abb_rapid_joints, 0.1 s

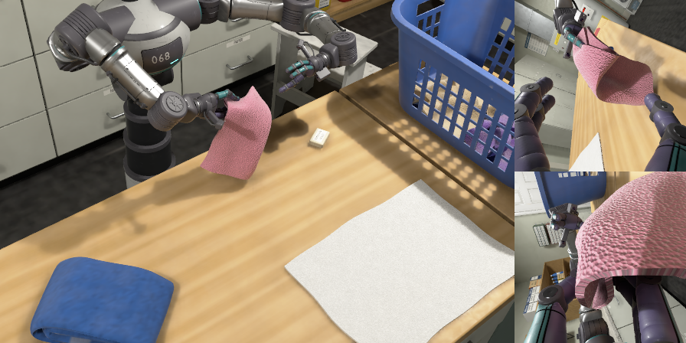R joints 137 11 20 87 61 -61 61, 385 9 200, 0 95 -31, 0 -31 -95, 3, tips 0 -8 98, 8 7 98, -8 5 98. L joints 80 58 108 78 -18 -73 -55, 382 160 191, 0 -99 -13, -41 12 -90, 70, tips 0 41 97, 8 -40 97, -8 -40 97. Torso joints 299. Camera 1234 -649 1076, -53 46 -71, 61 79 5
T_ROB_R: MoveAbsJ [136.8,11.3,20.4,87.4,60.6,-60.6,60.7], vmax, fine, tool0;
T_ROB_R: g_MoveTo 2.7;
T_ROB_R: Set_thumb [0.0,-7.9,97.9];
T_ROB_R: Set_index [7.6,6.8,98.0];
T_ROB_R: Set_middle [-7.6,5.4,98.3];
T_ROB_L: MoveAbsJ [80.3,58.3,108.0,78.1,-17.6,-73.2,-54.7], vmax, fine, tool0;
T_ROB_L: g_MoveTo 69.8;
T_ROB_L: Set_thumb [0.0,40.7,96.5];
T_ROB_L: Set_index [7.6,-40.5,96.7];
T_ROB_L: Set_middle [-7.6,-40.2,96.6];
Set_torso [299.3];

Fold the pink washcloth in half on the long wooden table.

T_ROB_R: MoveAbsJ [136.8,11.3,20.4,87.3,60.6,-60.7,60.8], vmax, fine, tool0;
T_ROB_R: g_MoveTo 0.0;
T_ROB_R: Set_thumb [0.0,16.2,83.3];
T_ROB_R: Set_index [7.6,-11.7,88.2];
T_ROB_R: Set_middle [-7.6,-13.6,87.9];
T_ROB_L: MoveAbsJ [78.4,58.0,109.8,78.2,-17.6,-72.6,-64.4], vmax, fine, tool0;
T_ROB_L: g_MoveTo 70.3;
T_ROB_L: Set_thumb [0.0,40.8,96.5];
T_ROB_L: Set_index [7.6,-40.4,96.3];
T_ROB_L: Set_middle [-7.6,-40.8,96.6];
